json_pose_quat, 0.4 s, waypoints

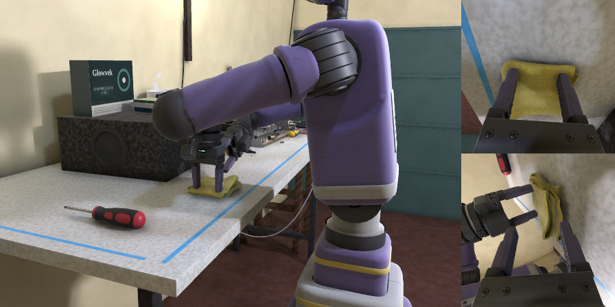R 335 -86 60, 4 90 -44, -2 -44 -90, 50. L 323 28 27, 0 0 -100, 100 -7 0, 46. Camera -62 814 298, 38 -90 -22, -92 -39 0
{"right": {"position": [0.335, -0.086, 0.060], "rotation": [0.529, -0.849, 0.022, -0.013], "gripper": 0.050}, "left": {"position": [0.323, 0.028, 0.027], "rotation": [0.001, -0.732, -0.681, 0.000], "gripper": 0.046}}

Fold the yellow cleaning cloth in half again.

{"right": {"position": [0.332, -0.084, 0.064], "rotation": [0.495, -0.868, -0.025, 0.014]}, "left": {"position": [0.323, 0.028, 0.036]}}
